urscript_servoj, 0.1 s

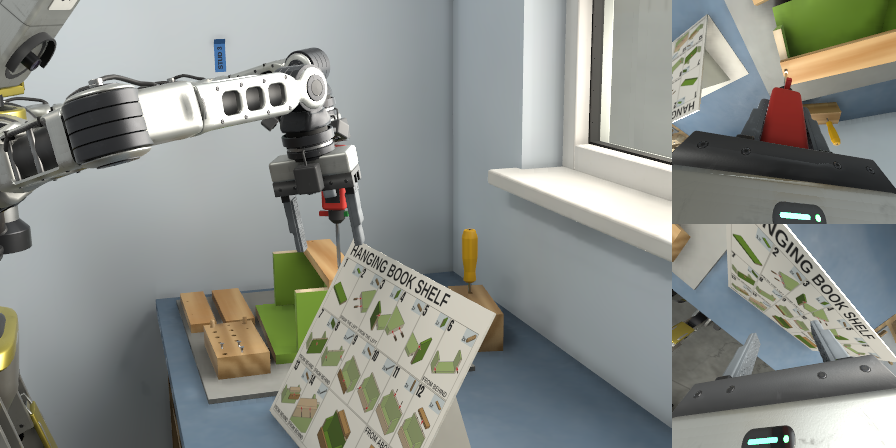R joints 121 60 -114 96 -80 84 -27, 481 -329 309, 18 0 -98, 85 -50 15, 72. L joints 95 2 -75 50 81 -95 15, 580 0 316, 17 -9 -98, 53 85 2, 42. Torso joints 443. Base. Camera 150 -1550 613, 26 94 -22, 96 -27 -3
servoj([2.1195, 1.0473, -1.9841, 1.6763, -1.3948, 1.4671, -0.4637]) # right
rq_move(89) # right
servoj([1.6629, 0.0343, -1.3155, 0.8751, 1.4102, -1.6514, 0.2653]) # left
rq_move(158) # left
set_torso([0.443])
set_base([0.000, 0.000, 0.0000])

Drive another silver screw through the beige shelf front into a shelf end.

servoj([2.1174, 1.0426, -1.9840, 1.6684, -1.3928, 1.4670, -0.4672]) # right
servoj([1.6424, 0.0266, -1.3212, 0.8554, 1.4189, -1.6518, 0.2445]) # left
rq_move(181) # left
set_base([0.000, 0.000, -0.0003])
